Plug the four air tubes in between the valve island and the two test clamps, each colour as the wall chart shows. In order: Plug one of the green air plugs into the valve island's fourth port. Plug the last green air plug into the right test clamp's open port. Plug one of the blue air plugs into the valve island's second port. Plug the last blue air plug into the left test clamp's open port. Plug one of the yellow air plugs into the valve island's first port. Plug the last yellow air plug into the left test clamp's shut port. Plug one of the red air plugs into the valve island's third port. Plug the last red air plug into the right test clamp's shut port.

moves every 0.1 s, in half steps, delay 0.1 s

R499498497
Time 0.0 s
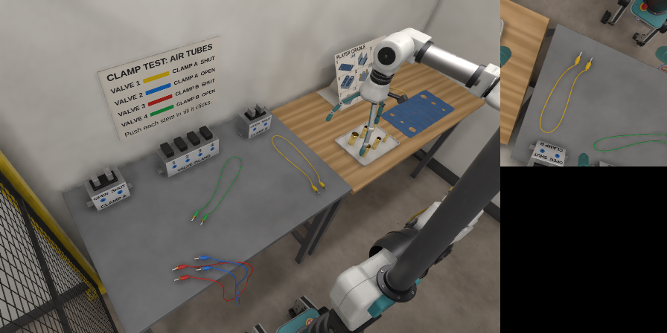C551 R602683440499600500414500448175t500404700i583548700m417548700e674616387

R500492496
R500482496e504490500
R501466494502500501500e505474498
R499450493e505460498
R499440493e504454502
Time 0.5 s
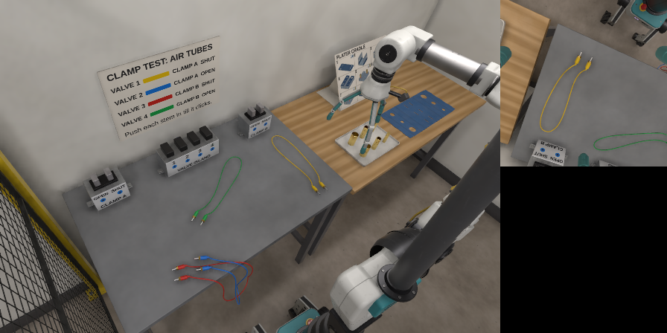C551 R603680440499600500414499448175t500404700i583548700m417548700e674614386

R500436496e501452503
R499440497e501452503
R499444497e503454504
R499448497e502454505
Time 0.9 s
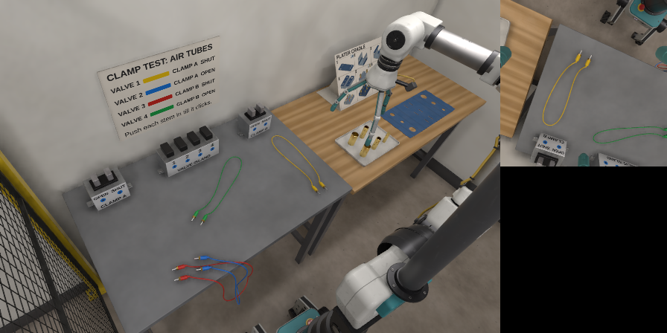C551 R603670439499600501414499448175t500404700i583548700m417548700e674606385

R499448497e502454505
R498448499e502454505
R497448496e502454505
R497450496e502454505
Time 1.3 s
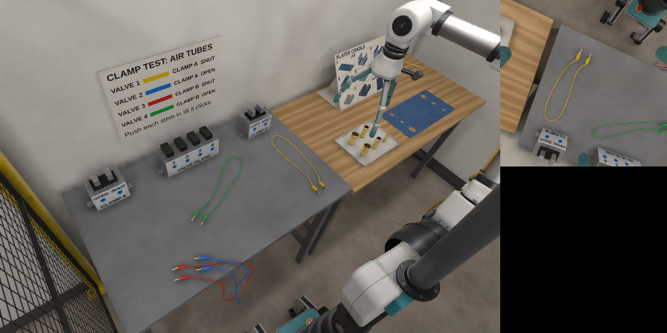C551 R603661439499600500414499448175t500404700i583548700m417548700e674597385

R499448497e502454505
R499450497e502454505
R499452497e504454506
R497454496500500500500e503454508
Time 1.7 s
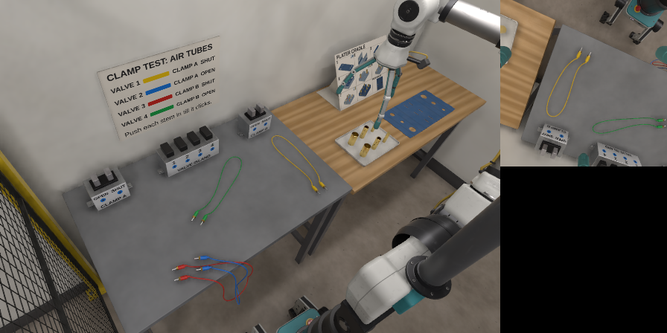C551 R603653439499600500414500448175t500404700i583548700m417548700e674588386

R496458498e504454509
R497470496e505466507
hold
hold
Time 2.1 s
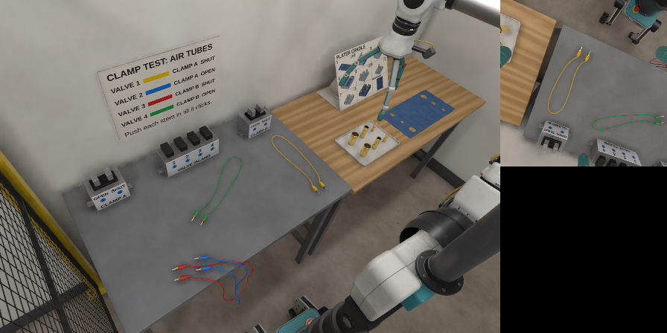C551 R602646440499600500414499448175t500404700i583548700m417548700e674580386

hold
R499496497
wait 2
Rt500503499i497498499m503498499
Rt500515503i485492504m515492504
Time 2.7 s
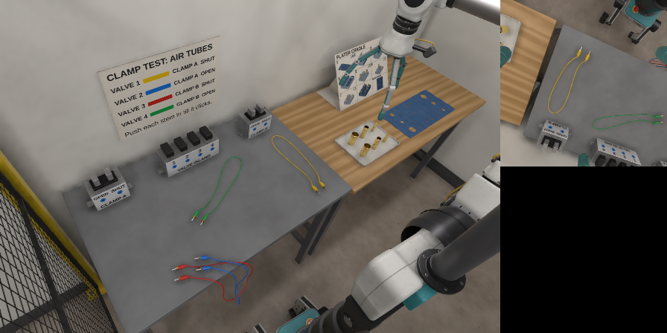C551 R602645440499600500414499448175t500404700i583548700m417548700e674580386

Rt500524506i479488506m521488506
Rt500524505i479488505m521488505
Rt500524503i479488503m521488503
Rt500522502i479488502m521488502
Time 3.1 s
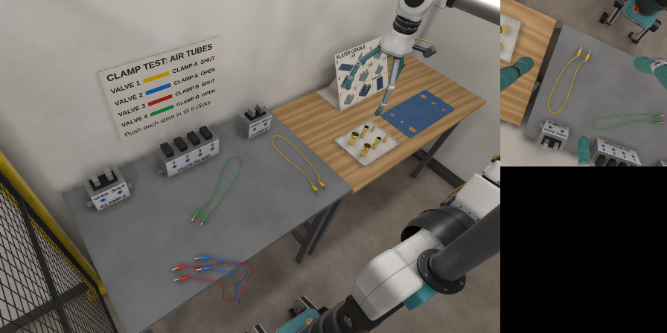C551 R602645440499600500414499448123t500432705i559534705m441534705e674580386

Rt500519500i479488501m521488501
Rt500513498i479488499m521488499
Rt500509498i479488498m521488498
Rt500509497i480488496m520488496
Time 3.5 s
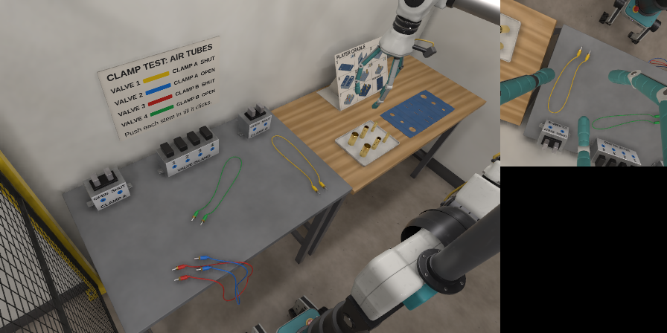C551 R602645440499600500414499448064t500456705i531518706m469518706e674579386

Rt500509497i482489495m518489495
Rt500509497i487492495m513492495
Rt500507497
hold
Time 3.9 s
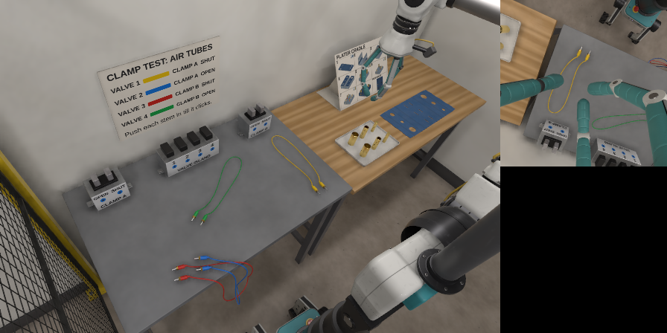C551 R602645440499600500414499448023t500468701i509505700m491505700e674579386

hold
R498496495i499500500m501500500
R497494492
hold
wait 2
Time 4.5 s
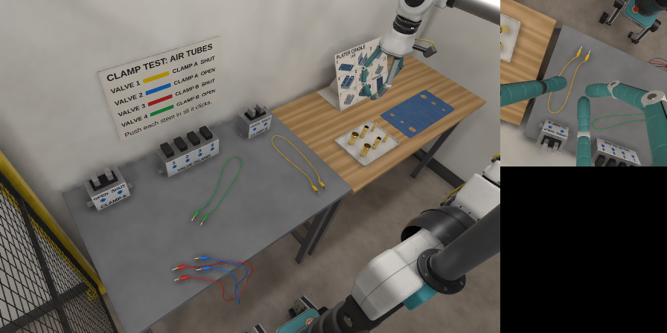C551 R602645439499600500414499448018t500471699i508504699m492504699e674579386

hold
B503501502
B512506509
B526512520
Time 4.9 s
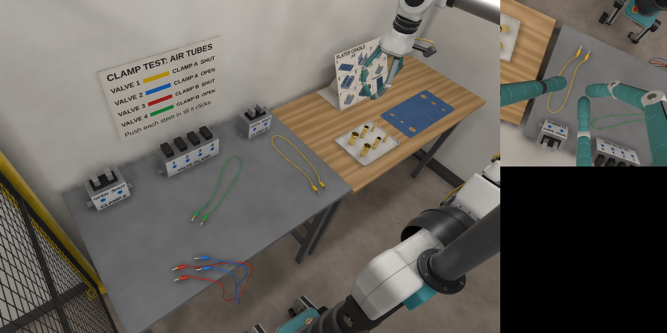C551 R602645439499600500415499448018t500471699i507504699m493504699e674579386

B537518528
R484500500499500497500 B540520530
B535517526
B523510517
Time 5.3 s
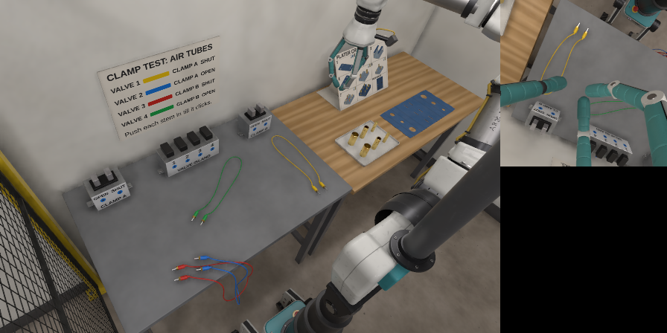C551 R576646449500600500419500441018t500471699i507504699m493504699e655579399

hold
hold
hold
R504500505
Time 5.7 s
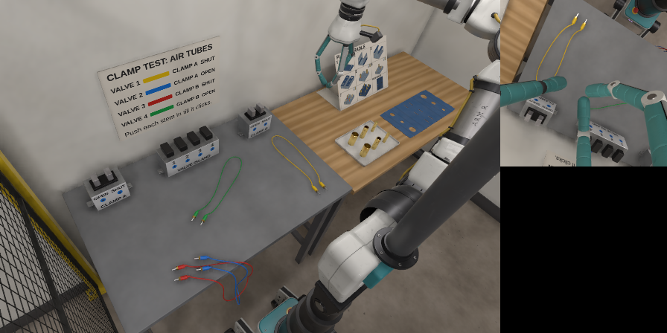C551 R571645449499600500420500440018t500471699i507505699m493504699e649580405

hold
hold
hold
hold
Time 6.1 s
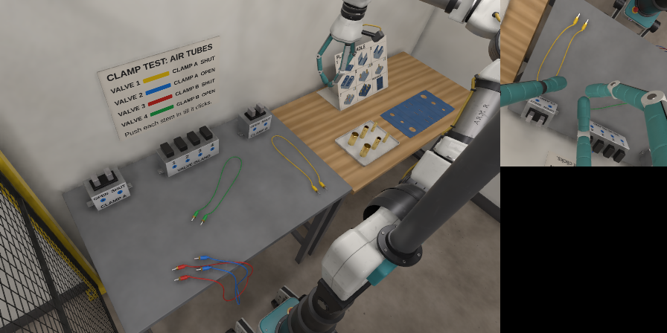C551 R572645451499600500420499440018t500471699i507505699m493504699e648579405

hold
hold
hold
hold
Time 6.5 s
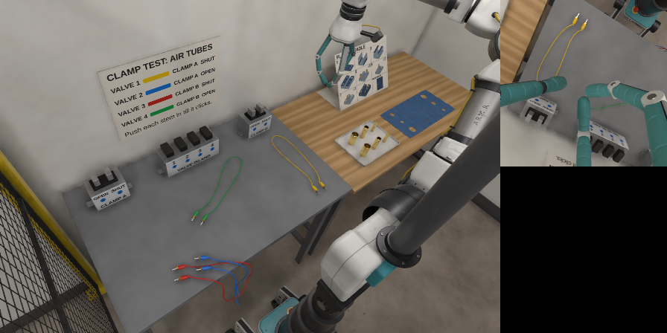C551 R571645450499600500420500440018t500471699i507505699m493504699e648579405

hold
hold
R499500497501498503500
R502502501498498506500
R503504502498496511500e524512506
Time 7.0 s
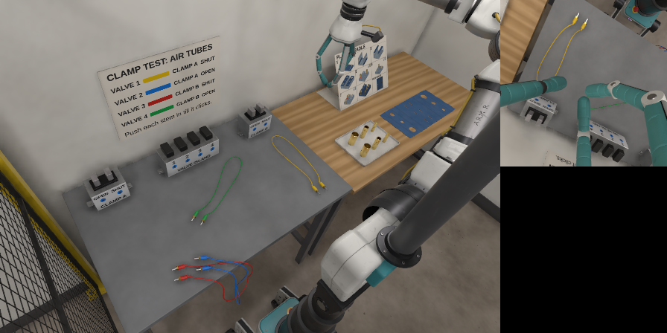C551 R571645450499600500421499439018t500471699i507505699m493504699e648579405

R506504506497494512500
R506506509496492517500e536520507
R507508512496490521500e544526509
R506512513498488525500e553532510
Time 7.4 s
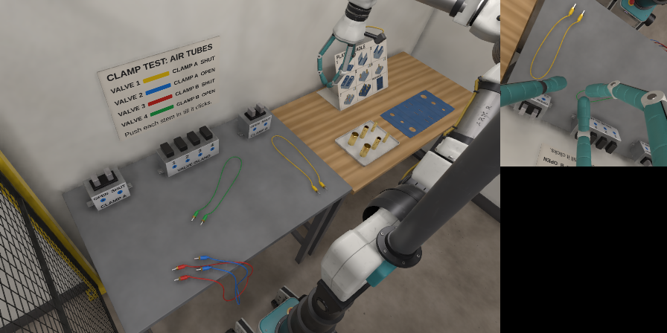C551 R572646452491600498423491437018t500471699i507505699m493504699e652582406

R506514513498486529500e559538512
R505516515498486532500e565544514
R504516517498486537500e570552514
R500518519500484540500e573560516
